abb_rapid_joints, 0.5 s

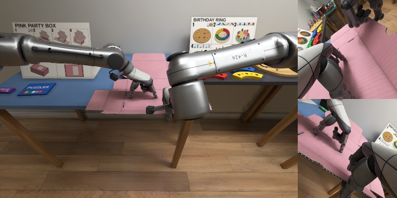R joints 95 51 -75 135 -125 94 -76, 490 -72 839, 19 0 -98, 98 1 19, 5, tips 15 20 123, 21 36 82, 7 47 81, -11 43 71. L joints 96 54 -89 110 111 -40 -17, 596 23 815, 1 -1 -100, -9 100 -1, 73, tips 9 11 132, 16 -109 135, 7 -47 81, -11 -43 72. Torso joints 500. Base. Head 0 41. Camera 138 0 1207, 75 0 -66, 0 -100 0
T_ROB_R: MoveAbsJ [95.3,50.9,-75.3,134.6,-125.1,94.1,-76.4], vmax, fine, tool0;
T_ROB_R: g_MoveTo 5.1;
T_ROB_R: Set_thumb [14.6,20.2,123.2];
T_ROB_R: Set_index [20.6,36.1,82.1];
T_ROB_R: Set_middle [6.6,46.9,80.6];
T_ROB_R: Set_ring [-11.2,43.3,71.4];
T_ROB_L: MoveAbsJ [95.8,53.5,-88.7,110.3,110.8,-39.5,-16.7], vmax, fine, tool0;
T_ROB_L: g_MoveTo 73.1;
T_ROB_L: Set_thumb [8.7,10.9,132.1];
T_ROB_L: Set_index [16.4,-109.4,135.1];
T_ROB_L: Set_middle [6.9,-47.3,80.6];
T_ROB_L: Set_ring [-11.0,-43.0,71.9];
Set_torso [500.1];
Set_base [0.0,0.0,0.0];
Set_head [-0.1,41.3];

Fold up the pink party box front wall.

T_ROB_R: MoveAbsJ [96.6,53.5,-74.0,129.2,-122.4,90.2,-82.9], vmax, fine, tool0;
T_ROB_R: g_MoveTo 2.9;
T_ROB_R: Set_thumb [14.8,21.8,122.3];
T_ROB_R: Set_index [20.5,36.0,82.4];
T_ROB_R: Set_middle [6.6,47.2,80.2];
T_ROB_L: MoveAbsJ [95.2,53.2,-89.2,110.1,110.4,-39.3,-16.9], vmax, fine, tool0;
T_ROB_L: g_MoveTo 58.2;
T_ROB_L: Set_thumb [9.6,5.8,132.9];
T_ROB_L: Set_index [17.3,-98.3,137.2];
T_ROB_L: Set_middle [7.1,-47.1,81.3];
T_ROB_L: Set_ring [-11.0,-43.1,72.0];
Set_base [-0.1,0.0,0.0];
